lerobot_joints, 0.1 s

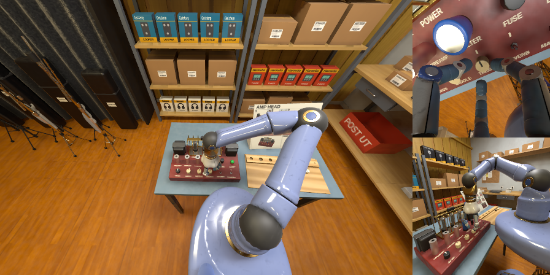R joints 40 63 81 137 -76 65 -118, 340 131 101, -1 0 -100, -87 -50 1, 32, tips 0 -23 147, 21 12 146, -21 13 147. Torso joints 598. Base. Head 0 52. Camera 16 151 795, 61 0 -79, 0 -100 0
{"j1.pos": 39.9, "j2.pos": 63.5, "j3.pos": 80.7, "j4.pos": 136.8, "j5.pos": -76.4, "j6.pos": 64.6, "j7.pos": -118.2, "grip.pos": 22, "thumb_x.pos": 0.0, "thumb_y.pos": -23.3, "thumb_z.pos": 147.0, "index_x.pos": 20.5, "index_y.pos": 11.8, "index_z.pos": 146.5, "middle_x.pos": -21.4, "middle_y.pos": 12.5, "middle_z.pos": 146.5, "t1.pos": 597.5, "forward.pos": 0.0, "left.pos": 0.0, "turn_left.pos": 0.0, "pan.pos": 0.1, "tilt.pos": 52.1}

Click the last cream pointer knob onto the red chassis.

{"j1.pos": 47.5, "j2.pos": 61.7, "j3.pos": 86.6, "j4.pos": 138.1, "j5.pos": -71.7, "j6.pos": 66.9, "j7.pos": -121.7, "grip.pos": 22, "thumb_x.pos": 0.0, "thumb_y.pos": -24.1, "thumb_z.pos": 147.0, "index_x.pos": 21.3, "index_y.pos": 12.1, "index_z.pos": 146.5, "middle_x.pos": -20.9, "middle_y.pos": 12.5, "middle_z.pos": 146.5, "t1.pos": 597.5, "forward.pos": 0.0, "left.pos": 0.0, "turn_left.pos": 0.0, "pan.pos": 0.0, "tilt.pos": 52.1}
